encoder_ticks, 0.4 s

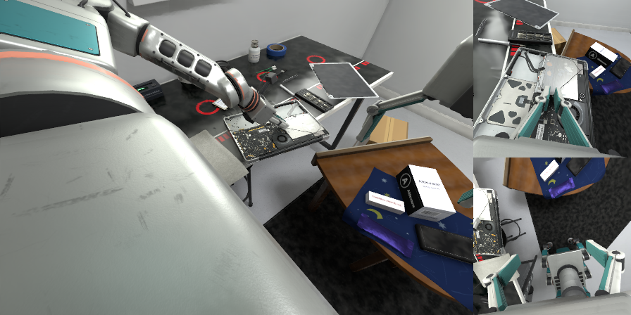R joints 130 4 -95 88 -97 107 -131, 493 47 254, 0 0 -100, 0 -100 0, 144. L joints -48 105 34 123 41 -35 76, 615 391 39, 70 -19 -69, -27 -96 0, 12. Torso joints 185. Camera 160 61 511, 38 50 -78, 80 -61 0
3530,2094,970,3052,946,3268,552,144,1503,3242,2436,3448,2516,1648,2910,12,185

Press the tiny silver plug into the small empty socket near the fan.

3530,2094,970,3052,946,3268,552,144,1502,3242,2436,3448,2516,1648,2911,12,184
